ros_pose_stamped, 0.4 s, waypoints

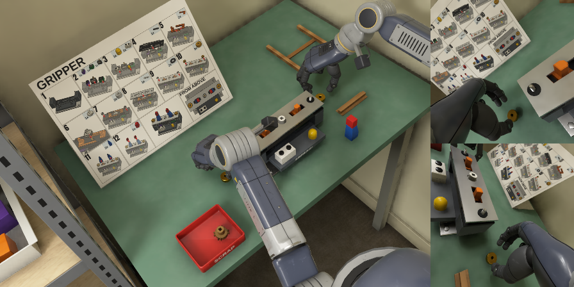R 614 -226 47, 0 0 -100, 71 70 0, 34, tips 15 23 124, 24 72 125, 6 72 125, -9 41 66, -22 39 60. L 594 104 46, 0 0 -100, -100 0 0, 34, tips 15 -23 124, 24 -72 125, 6 -71 125, -10 -40 66, -21 -39 60. Base. Camera 37 369 940, 55 -26 -79, -60 -79 -16
right_pose: {position: {x: 0.6139, y: -0.2264, z: 0.0474}, orientation: {x: -0.385, y: -0.923, z: 0.000, w: 0.001}}
right_gripper: {position: 0.0339}
right_thumb: {thumb_x: 0.0152, thumb_y: 0.0228, thumb_z: 0.1243}
right_index: {index_x: 0.0239, index_y: 0.0716, index_z: 0.1253}
right_middle: {middle_x: 0.0063, middle_y: 0.0717, middle_z: 0.1254}
right_ring: {ring_x: -0.0095, ring_y: 0.0406, ring_z: 0.0660}
right_little: {little_x: -0.0217, little_y: 0.0389, little_z: 0.0596}
left_pose: {position: {x: 0.5939, y: 0.1035, z: 0.0458}, orientation: {x: -0.706, y: 0.709, z: -0.002, w: 0.001}}
left_gripper: {position: 0.0339}
left_thumb: {thumb_x: 0.0152, thumb_y: -0.0229, thumb_z: 0.1240}
left_index: {index_x: 0.0236, index_y: -0.0723, index_z: 0.1251}
left_middle: {middle_x: 0.0060, middle_y: -0.0713, middle_z: 0.1254}
left_ring: {ring_x: -0.0096, ring_y: -0.0403, ring_z: 0.0660}
left_little: {little_x: -0.0212, little_y: -0.0392, little_z: 0.0595}
base: {forward: 0.0000, left: 0.0000, turn_left: 0.000}

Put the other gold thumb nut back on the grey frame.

right_pose: {position: {x: 0.6102, y: -0.2276, z: 0.0212}, orientation: {x: -0.385, y: -0.923, z: 0.000, w: 0.001}}
right_gripper: {position: 0.0315}
right_thumb: {thumb_x: 0.0152, thumb_y: 0.0235, thumb_z: 0.1243}
right_index: {index_x: 0.0235, index_y: 0.0701, index_z: 0.1253}
right_middle: {middle_x: 0.0063, middle_y: 0.0706, middle_z: 0.1254}
right_ring: {ring_x: -0.0105, ring_y: 0.0406, ring_z: 0.0661}
right_little: {little_x: -0.0207, little_y: 0.0389, little_z: 0.0596}
left_pose: {position: {x: 0.5889, y: 0.1024, z: 0.0221}, orientation: {x: -0.706, y: 0.709, z: 0.001, w: -0.001}}
left_gripper: {position: 0.0315}
left_thumb: {thumb_x: 0.0152, thumb_y: -0.0231, thumb_z: 0.1245}
left_index: {index_x: 0.0236, index_y: -0.0702, index_z: 0.1250}
left_middle: {middle_x: 0.0060, middle_y: -0.0703, middle_z: 0.1255}
left_ring: {ring_x: -0.0096, ring_y: -0.0403, ring_z: 0.0654}
base: {forward: 0.0000, left: 0.0001, turn_left: 0.000}
